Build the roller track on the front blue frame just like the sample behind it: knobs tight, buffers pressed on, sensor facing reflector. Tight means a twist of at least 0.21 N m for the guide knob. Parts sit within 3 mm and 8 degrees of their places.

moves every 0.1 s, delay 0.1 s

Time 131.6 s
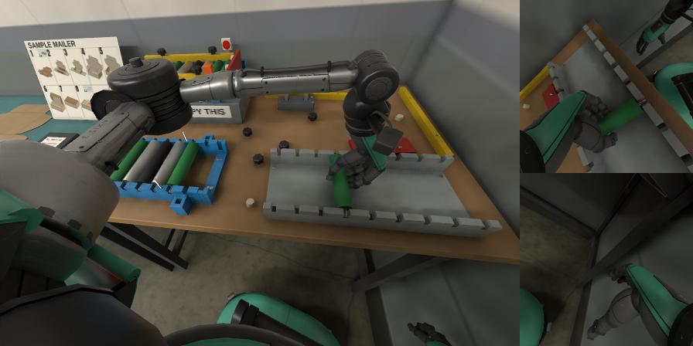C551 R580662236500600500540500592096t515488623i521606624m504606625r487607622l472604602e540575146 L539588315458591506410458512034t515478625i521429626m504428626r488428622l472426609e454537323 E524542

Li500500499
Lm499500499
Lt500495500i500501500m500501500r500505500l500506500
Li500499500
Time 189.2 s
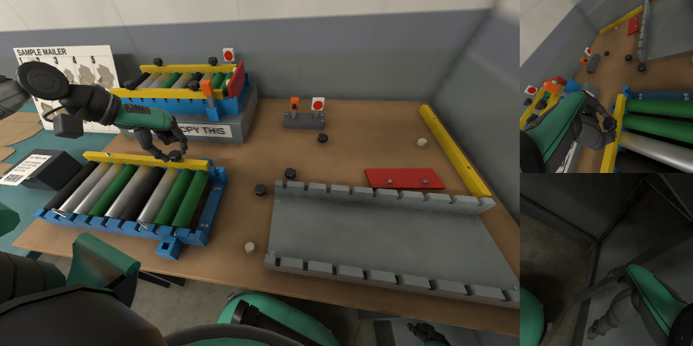C551 R581662236500600500540500592096t515488623i521606624m504606625r487607622l472604602e540575146 L442576331500600500414500450013t516472624i515432625m507455569r490459562l479459556e374533252 E524542

Lt496488497i505512497
Lt495487497i505512497
Lt496485498i505513497
L500500500t497485498i504514497
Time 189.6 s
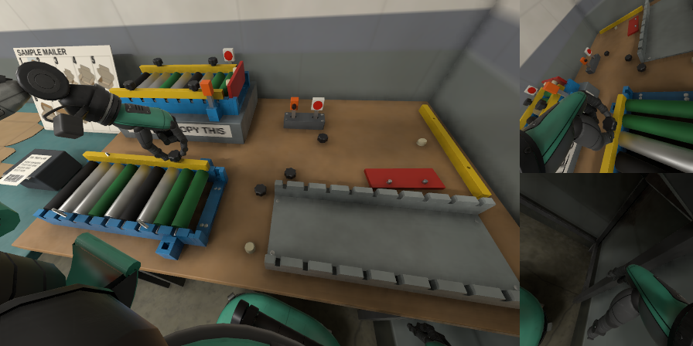C551 R580662236500600500540500592096t515488623i521606624m504606625r487607622l472604602e540575146 L442576331500600500414500450012t510471624i520433625m506455569r490459562l479459556e374533252 E524542

Lt499484498i503514497
Lt500485498i500514497
Lt496497500i503503500
Lt496500500i504499500
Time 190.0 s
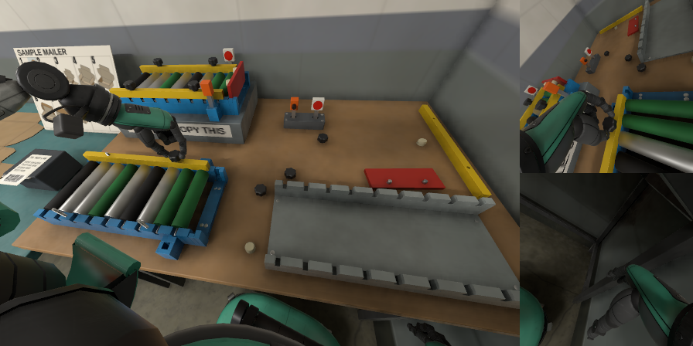C551 R581662236500600500540500592096t515488623i521606624m504606625r487607622l472604602e540575146 L442576331500600500414500450004t501466624i529438625m506455569r490459562l479459556e374533252 E524542

Lt496502500i503498500
Lt502505500i499495500
Lt509508500i491492500
Lt516508500i485492500
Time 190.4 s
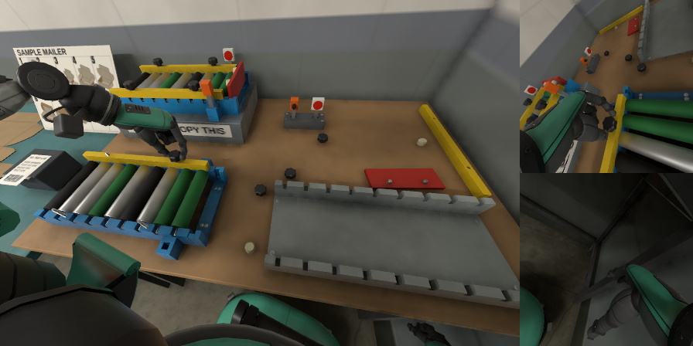C551 R580662236500600500540500592096t515488623i521606624m504606625r487607622l472604602e540575146 L442576331500600500414500450007t497467625i532436625m506455569r490459562l479459556e374533251 E524542

Lt516506500i485495500
Lt510500499i491501499
Lt504493499i497508499
Lt501488498i501512498
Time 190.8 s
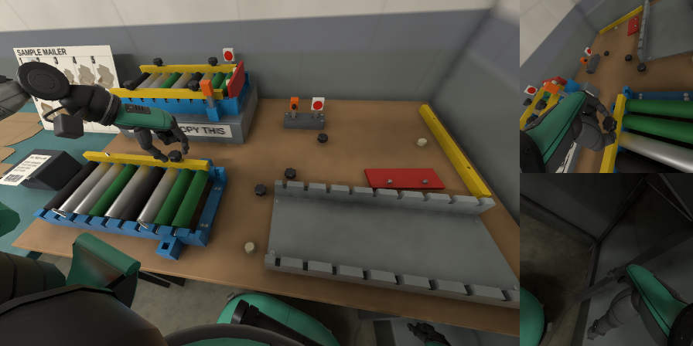C551 R580662236500600500540500592096t515488623i521606624m504606625r487607622l472604602e540575146 L442576331500600500414500450018t515474625i515428625m506455569r490459562l479459556e374533252 E524542

Lt499488498i502512498
Lt498489498
Lt497489497
Lt497489497i503511497
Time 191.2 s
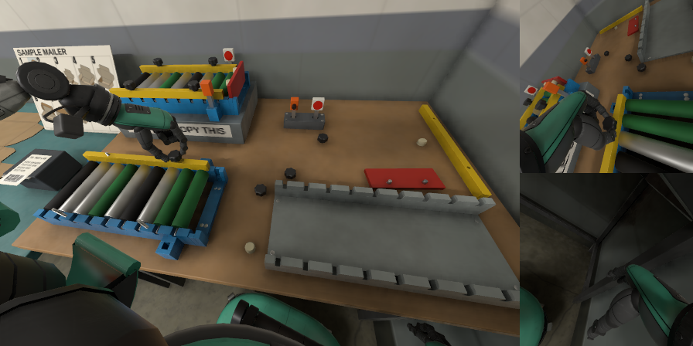C551 R581662236500600500540500592096t515488623i521606624m504606625r487607622l472604602e540575146 L442576331500600500414500450013t515471625i515432625m506455569r490459562l479459556e374533252 E524542

Lt496488497i504511497
Lt496488497i504512497
Lt497487497i504512497
Lt497487497i503512497
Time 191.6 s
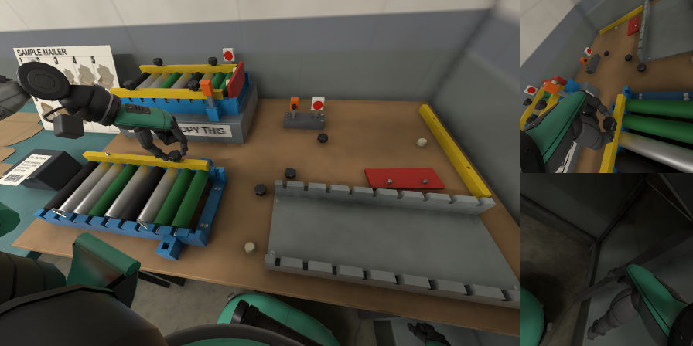C551 R580662236500600500540500592096t515488623i521606624m504606625r487607622l472604602e540575146 L442576331500600500414500450012t510471624i519433625m506455569r490459562l479459556e374533252 E524542

Li502512497
Lt497498500i503502500
Lt497501500i503499500
Lt496502500i503497500
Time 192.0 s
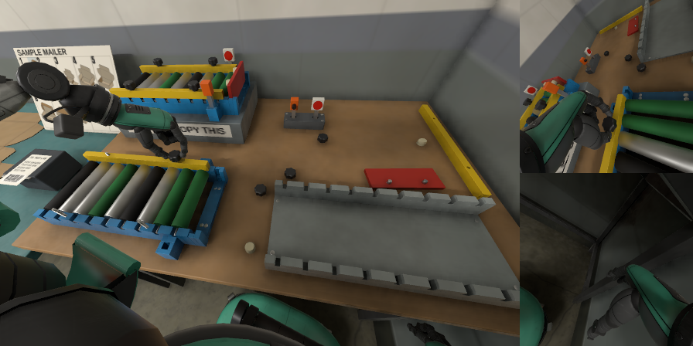C551 R580662236500600500540500592096t515488623i521606624m504606625r487607622l472604602e540575146 L442576331500600500414500450010t505470624i525434625m506455569r490459562l479459556e374533252 E524542

Lt499503500i500497500
Lt505504500i496496500
Lt510504500i490496500
Lt512503500i489497500
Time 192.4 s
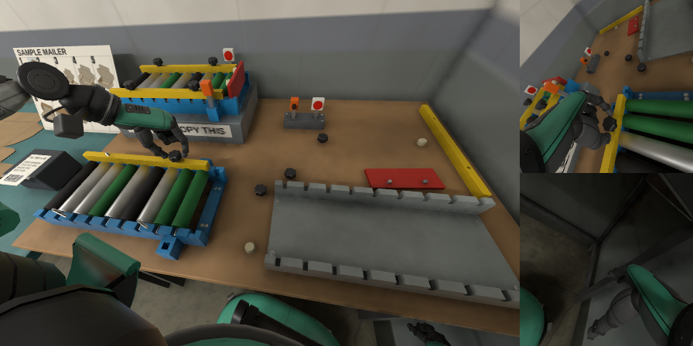C551 R581662236500600500540500592096t515488623i521606624m504606625r487607622l472604602e540575146 L442576331500600500414500450015t504473624i525430625m506455569r490459562l479459556e374532251 E524542

Lt509500500i493500500
L500500500t504495499i497506499
Lt502489498i501511498
Lt500487498i501513498
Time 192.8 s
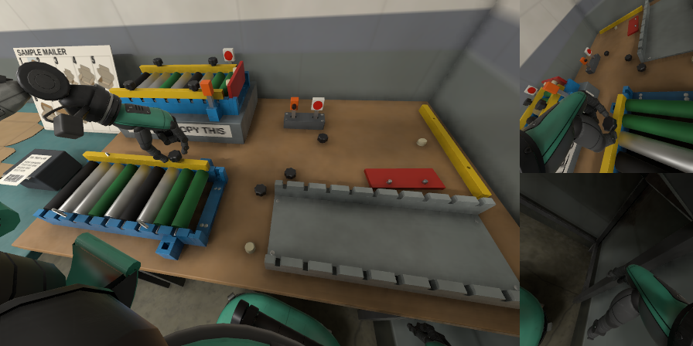C551 R580662236500600500540500592096t515488623i521606624m504606625r487607622l472604602e540575146 L442576331500600500414500450017t516474624i515429625m506455569r490459562l479459556e374533252 E524542

Lt498489498
hold
Li502511497
Lt498489497
Li503511497
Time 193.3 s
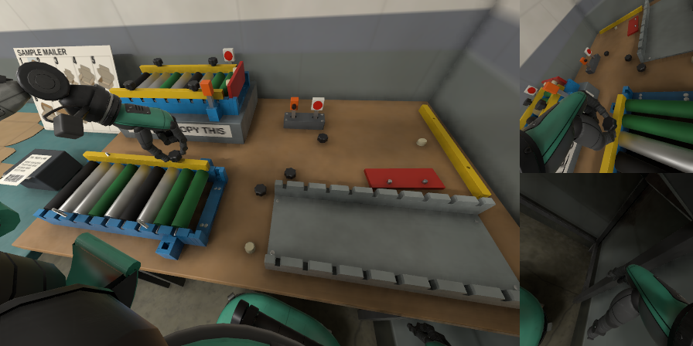C551 R580662236500600500540500592096t515488623i521606624m504606625r487607622l472604602e540575146 L442576331500600500414500450013t515472624i515432625m507455569r490459562l479459556e374533252 E524542

hold
Lt498489497
Li502511497
hold
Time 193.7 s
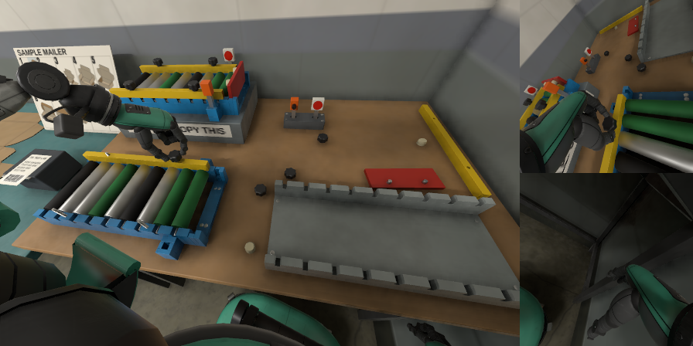C551 R580662236500600500540500592096t515488623i521606624m504606625r487607622l472604602e540575146 L442576331500600500414500450013t513471624i517432625m506455569r490459562l479459556e374533252 E524542

Lt499501500i501499500
Lt499504500i501496500
hold
Lt500503500i499497500
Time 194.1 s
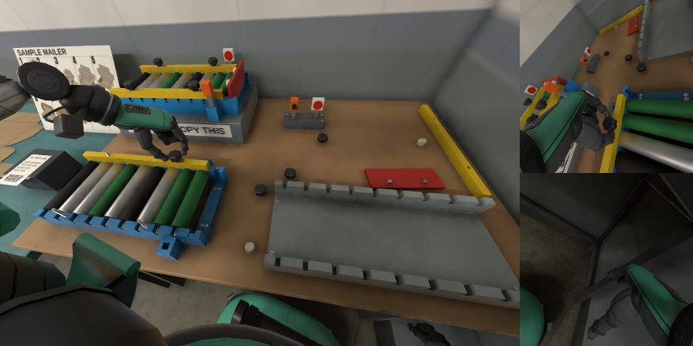C551 R580662236500600500540500592096t515488623i521606624m504606625r487607622l472604602e540575146 L442576331500600500414500450017t512474624i518430625m506455569r490459562l479459556e374533251 E524542

Lt503501500i497499500
Lt505501500i496499500
Lt504499500i497501500
Lt502496499i499504499
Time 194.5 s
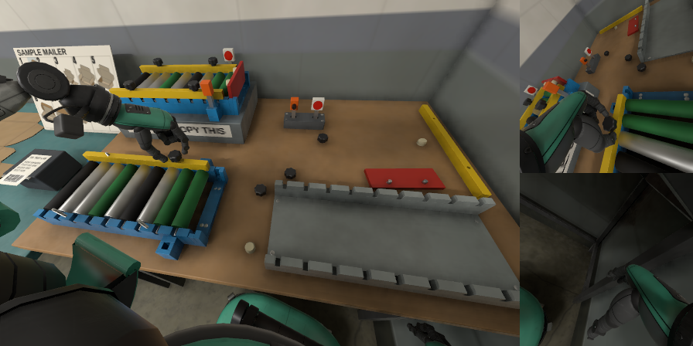C551 R580662236500600500540500592096t515488623i521606624m504606625r487607622l472604602e540575146 L442576331500600500414500450020t515476624i515428625m506455569r490459562l479459556e374533252 E524542

Lt501490499i501509499
Lt500487498i501513498
Lt498488498i502512498
hold
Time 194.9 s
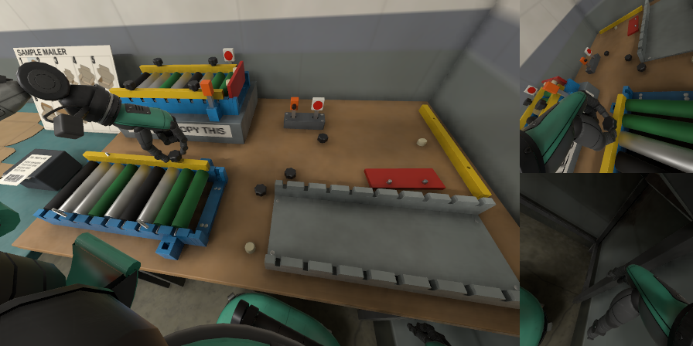C551 R581662236500600500540500592096t515488623i521606624m504606625r487607622l472604602e540575146 L442576331500600500414500450013t516472624i515431625m507455569r490459562l479459556e374533252 E524542

hold
hold
Lt498489497
hold
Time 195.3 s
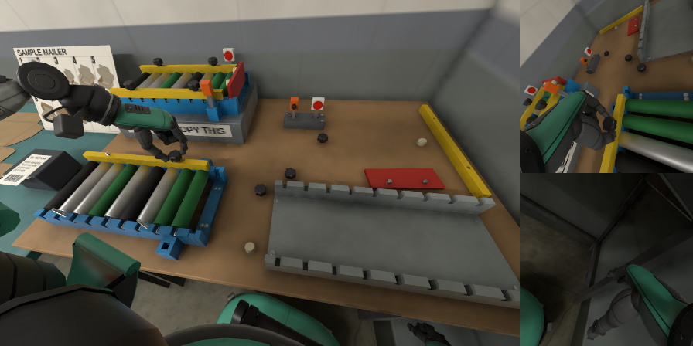C551 R580662236500600500540500592096t515488623i521606624m504606625r487607622l472604602e540575146 L442576331500600500414500450013t515472624i515432625m506455569r490459562l479459556e374533252 E524542

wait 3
Lt501490498i501510498
Lt501496499i501504499
Lt501502500i501498500
Lt500504500i501496500
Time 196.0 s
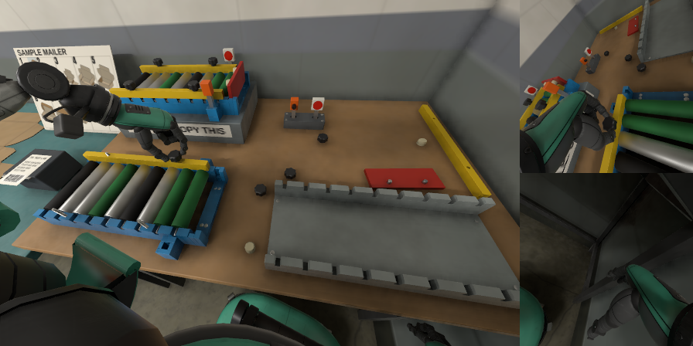C551 R580662236500600500540500592096t515488623i521606624m504606625r487607622l472604602e540575146 L442576331500600500414500450014t514472625i516431625m506455569r490459562l479459556e374533252 E524542

Li500497500
hold
Li499499500
hold
Li500501500m500500501
Lt501502500i500501500m500501504r500500502l500501502
Lm500501505l500502503
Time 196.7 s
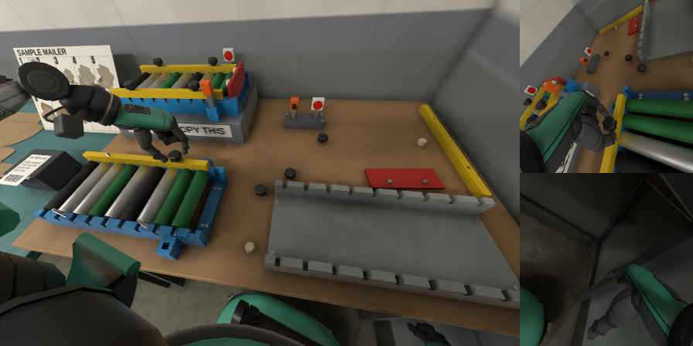C551 R580662236500600500540500592096t515488623i521606624m504606625r487607622l472604602e540575146 L442576331500600500414500450019t514476624i516428625m506455569r490459562l479459556e374533252 E524542

Lt501497500i500501500r500500503l500501504
Lt500495500i499504500
Lt500495500l500500501
Lt500495500i500504500
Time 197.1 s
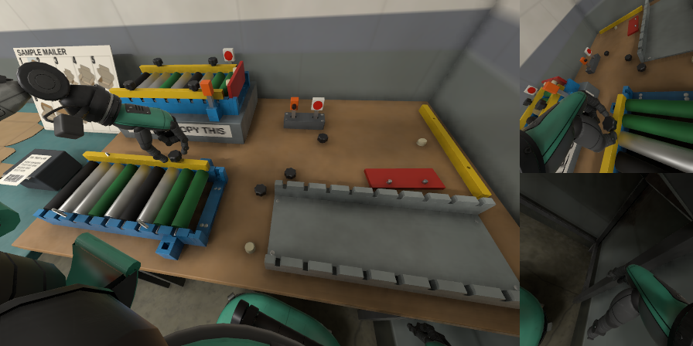C551 R580662236500600500540500592096t515488623i521606624m504606625r487607622l472604602e540575146 L442576331500600500414500450016t515474625i515430625m506456574r490459565l479461560e374533252 E524542

Lt500498499i500502499
Lt500494498i501506498m500500498r500500499l500500499
Lt500492498i501508498m500500497r500500497l501500497
Lm500500497
Lm500500497r500500497l501499497
Lm500500497r500500497l501500498
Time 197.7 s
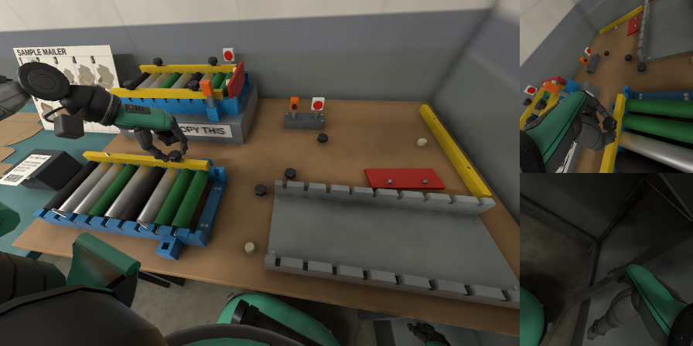C551 R581662236500600500540500592096t515488623i521606624m504606625r487607622l472604602e540575146 L442576331500600500414500450013t515472624i515432625m507456571r490459563l479461557e374532251 E524542

Lm500500497l500500498
Lm500500497r500500497l500500498
hold
Lm500500497r500499497l500499498
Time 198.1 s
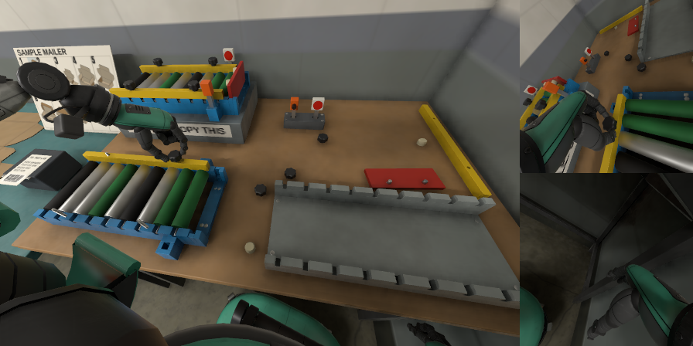C551 R580662236500600500540500592096t515488623i521606624m504606625r487607622l472604602e540575146 L442576331500600500414500450013t515472624i515432625m507456567r490460560l479460554e374533251 E524542

hold
Lm500500497r500499498l500499498
hold
hold
Lm500499499r500499499l500499499
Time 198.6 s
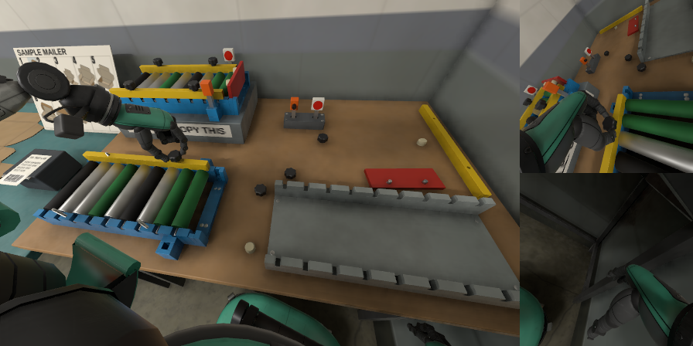C551 R581662236500600500540500592096t515488623i521606624m504606625r487607622l472604602e540575146 L442576331500600500414500450013t515472624i515432625m507456563r490458557l479459552e374533251 E524542

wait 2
Lt501495499i501505499m500501501r500501501l500501501
Lt500504500i500496500m500501503r500501502l500501502
Lt500505500i500495500r500501503
Li499496500m500500503r500500503l501500502
Lt501502500m500500502l501500502
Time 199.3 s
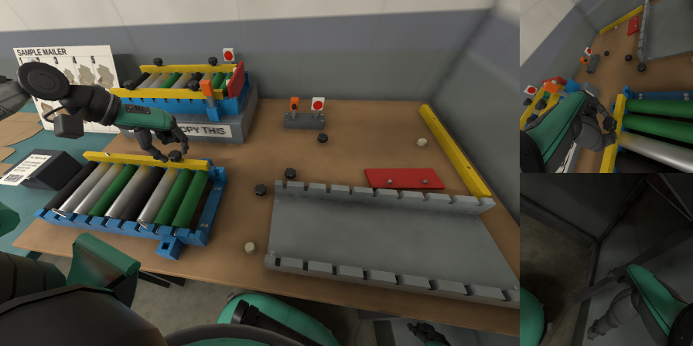C551 R581662236500600500540500592096t515488623i521606624m504606625r487607622l472604602e540575146 L442576331500600500414500450019t515476624i515428625m507456565r490459559l478459553e374533251 E524542

Lt502500500m500500502r500500502
Lt502499500i500501500m500500502l500501501
Lt501495500i500504500l500501501
Lt500490499i501510499r500500501
Lt500487498i502513498m500500501l500500501
Lt498490498i502511498
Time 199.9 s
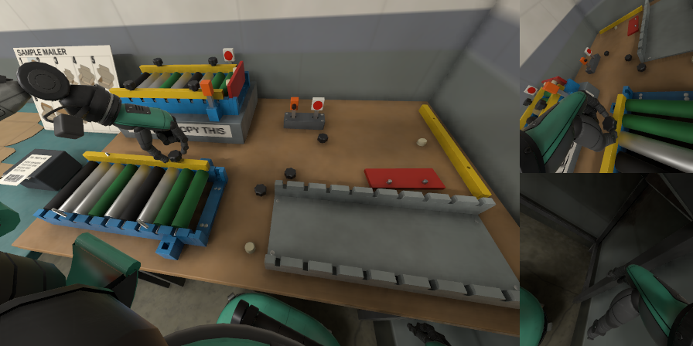C551 R580662236500600500540500592096t515488623i521606624m504606625r487607622l472604602e540575146 L442576331500600500414500450014t517473624i515431625m507456568r490459561l479460555e374533252 E524542

Lt497490498r500500501
Lt496490498i503510498
Lt495489497i505511497m500500501
Lt494488497i506511497
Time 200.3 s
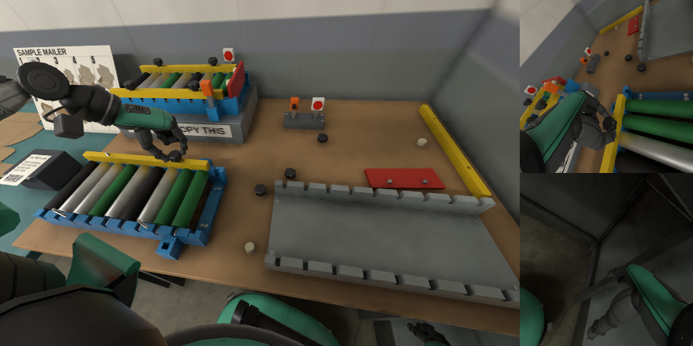C551 R580662236500600500540500592096t515488623i521606624m504606625r487607622l472604602e540575146 L442576331500600500414500450013t515472625i516432625m507456569r490459562l478460556e374533252 E524542

Lt494487498i505512497
Lt495486498i504513497
Lt497485498i503513497l501500501
Lt499486498i501513497
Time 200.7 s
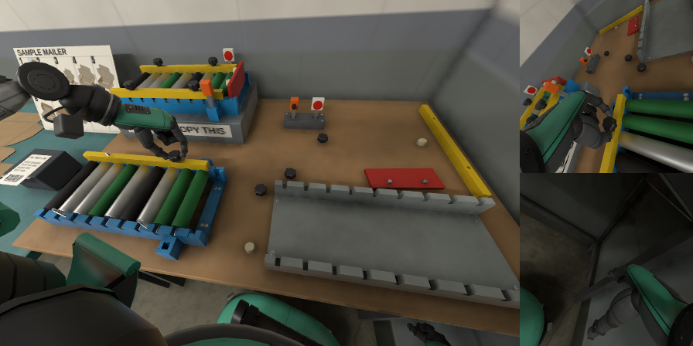C551 R580662236500600500540500592096t515488623i521606624m504606625r487607622l472604602e540575146 L442576331500600500414500450009t505469625i525435625m507456570r490459562l478460556e374533252 E524542

Lt496497500i503502500
Lt495501500i504499500
Lt496502500i504497500
Lt501505500i500495500
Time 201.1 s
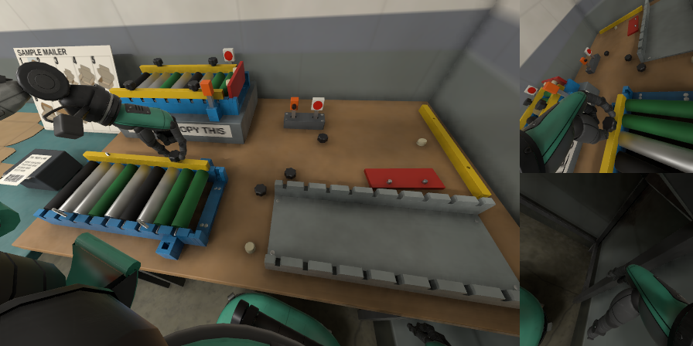C551 R580662236500600500540500592096t515488623i521606624m504606625r487607622l472604602e540575146 L442576331499600500414500450004t499466624i531438625m507456570r490459563l479460557e374533252 E524542

Lt509508500i492492500
Lt516509500i485492500
Lt517507500i484494500
Lt511501499i490500500
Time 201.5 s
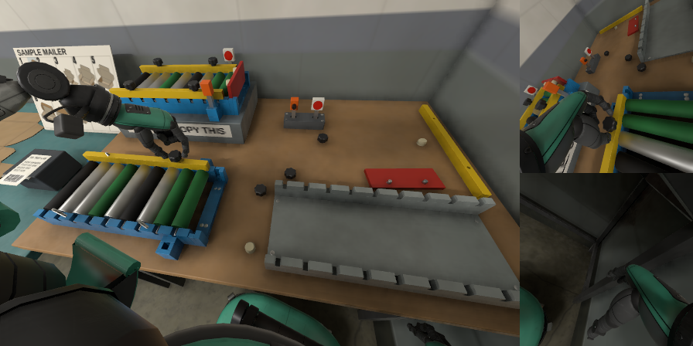C551 R581662236500600500540500592096t515488623i521606624m504606625r487607622l472604602e540575146 L442576331500600500414500450016t506473625i525429625m507456570r490459563l479460557e374533252 E524542

Lt505493498i497507499
Lt501488498i500512498
Lt498489498i502512498
Lt497490498i501510498
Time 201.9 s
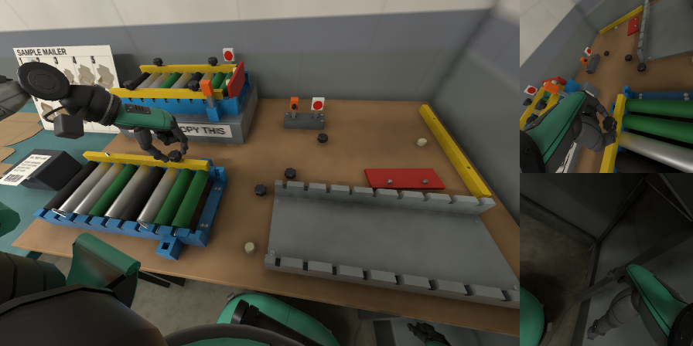C551 R581662236500600500540500592096t515488623i521606624m504606625r487607622l472604602e540575146 L442576331500600500414500450013t517472624i515431625m507456570r490459563l479460557e374533252 E524542

Lt497490498i503510498
Lt496489498i504510498
Lt494488498i505511498
Lt494487498i505512497
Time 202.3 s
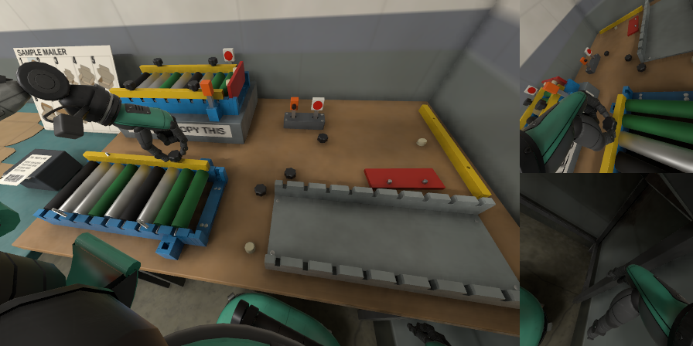C551 R580662236500600500540500592096t515488623i521606624m504606625r487607622l472604602e540575146 L442576331500600500414500450012t514471624i517432625m507456570r490459563l479460557e374533252 E524542

Lt495486498i505513497
Lt497485498i504513497
Lt499485498i502513497
Lt496496500i504503500
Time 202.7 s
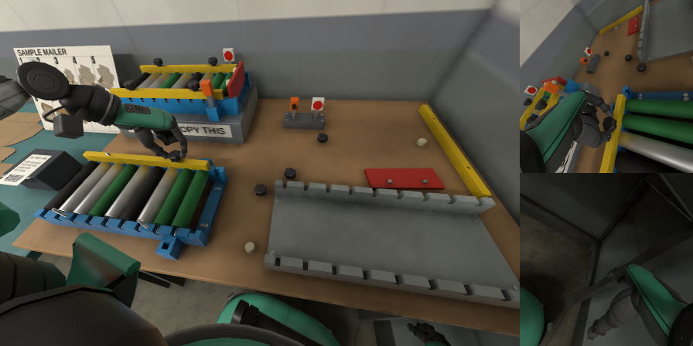C551 R580662236500600500540500592096t515488623i521606624m504606625r487607622l472604602e540575146 L442576331500600500414500450007t504468625i526436625m507456570r490459563l479460557e374533252 E524542

Lt496499500i504500500
Lt495502500i504498500
Lt498503500i501497500
Lt505507500i495493500
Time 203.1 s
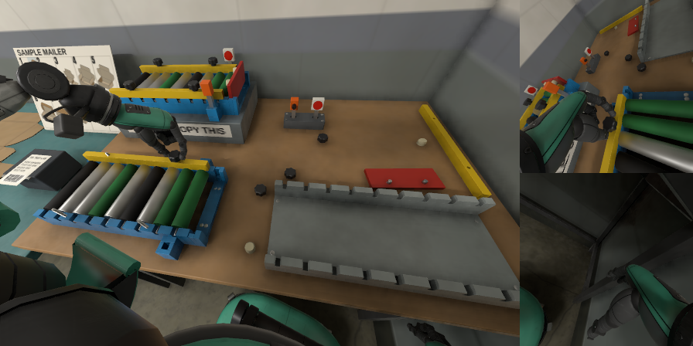C551 R580662236500600500540500592096t515488623i521606624m504606625r487607622l472604602e540575146 L442576331499600500414500450005t498466625i532437625m507456570r490459563l479460557e374532251 E524542

L500500500t513509500i487492500
Lt518508500i483493500
Lt514503499i488498500
Lt508496499i495504500
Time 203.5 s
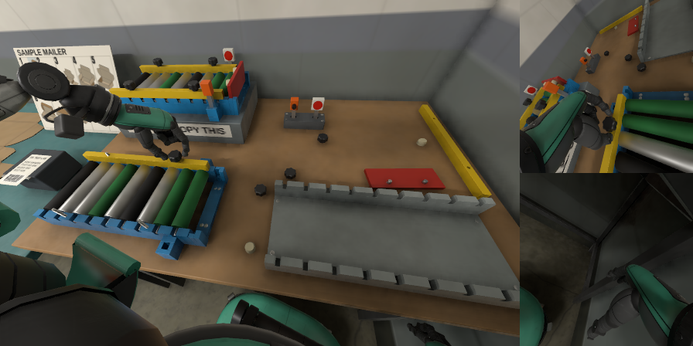C551 R580662236500600500540500592096t515488623i521606624m504606625r487607622l472604602e540575146 L442576331500600500414500450018t509475625i520428625m507456570r490459563l479460557e374533252 E524542

Lt503490498i500510499
Lt501488498i501513498
Lt497490498
Li502510498
